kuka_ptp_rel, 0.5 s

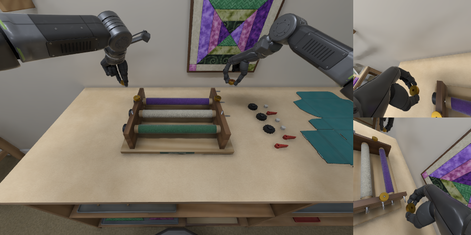R joints 110 38 -88 59 108 -69 -23, 662 -236 176, -1 0 -100, 72 69 -1, 20, tips 14 30 124, 24 63 125, 6 66 125, -10 43 56, -22 42 51. L joints 129 24 -122 72 86 -78 83, 656 220 177, -2 0 -100, -78 -63 1, 20, tips 16 -28 124, 24 -64 125, 7 -63 125, -10 -43 56, -22 -42 51. Torso joints 196. Base. Head 0 36. Camera 153 -1 463, 71 0 -70, 0 -100 0

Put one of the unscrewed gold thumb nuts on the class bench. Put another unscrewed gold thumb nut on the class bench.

R: PTP_REL {A1 -2.42, A2 -6.44, A3 -7.84, A4 -9.04, A5 -13.84, A6 9.58, A7 28.52}
R: GRIP(5.0)
R: SET_thumb({thumb_x 1.5, thumb_y 0.1, thumb_z 0.0})
L: PTP_REL {A1 -14.10, A2 3.16, A3 11.77, A4 -20.82, A5 12.28, A6 18.99, A7 -59.79}
L: GRIP(5.0)
SET_torso({t1 -1.7})
